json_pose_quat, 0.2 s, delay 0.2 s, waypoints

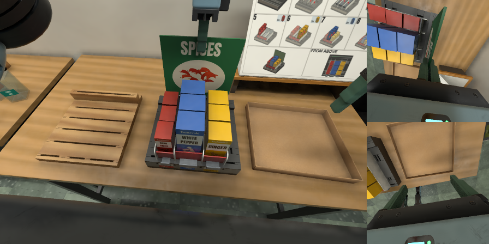R 414 -330 1058, 0 0 -100, 0 -100 0, 109. L 566 -8 1079, -1 0 -100, 100 -1 -1, 4. Base. Camera 194 6 1279, 58 5 -81, 8 -100 0
{"right": {"position": [0.414, -0.330, 1.058], "rotation": [0.000, 1.000, 0.002, 0.001], "gripper": 0.109}, "left": {"position": [0.566, -0.008, 1.079], "rotation": [0.002, -0.711, -0.703, 0.003], "gripper": 0.004}, "base": [0.000, 0.000, 0.000]}

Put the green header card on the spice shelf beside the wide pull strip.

{"right": {"position": [0.414, -0.329, 1.058], "rotation": [-0.002, 1.000, -0.003, -0.003]}, "left": {"position": [0.566, -0.008, 1.075], "rotation": [-0.001, -0.710, -0.705, -0.001], "gripper": 0.000}, "base": [0.000, 0.000, 0.001]}
